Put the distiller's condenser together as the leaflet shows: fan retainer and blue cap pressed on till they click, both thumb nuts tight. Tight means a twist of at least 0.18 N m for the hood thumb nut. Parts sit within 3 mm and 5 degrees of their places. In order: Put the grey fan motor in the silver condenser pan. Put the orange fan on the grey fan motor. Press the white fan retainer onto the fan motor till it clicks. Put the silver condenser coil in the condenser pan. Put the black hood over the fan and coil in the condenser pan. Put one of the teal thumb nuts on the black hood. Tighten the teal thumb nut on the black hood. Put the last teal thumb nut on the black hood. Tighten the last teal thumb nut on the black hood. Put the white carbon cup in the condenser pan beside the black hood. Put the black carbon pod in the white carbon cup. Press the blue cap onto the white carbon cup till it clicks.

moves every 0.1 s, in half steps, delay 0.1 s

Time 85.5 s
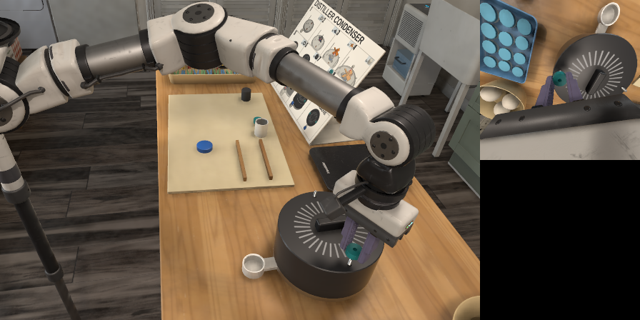C539 R554628349500600500433500574024e488567411

R500510500
R500512500
R500512500
R500510500
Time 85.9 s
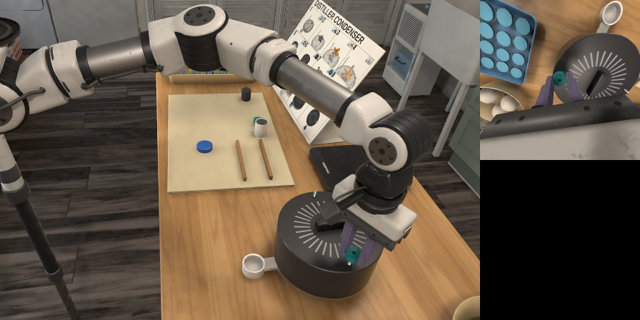C539 R554631349500600500433500574024e488568411

R500512500
R500516500
R500514498
R499506498
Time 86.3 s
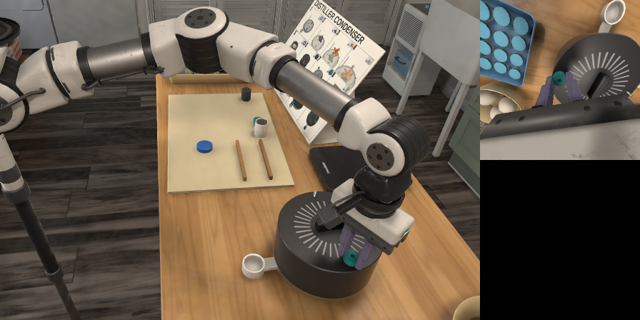C539 R554633350500600500433500574024e488569411

hold
hold
R500506498500546500500
R500506498500590500500
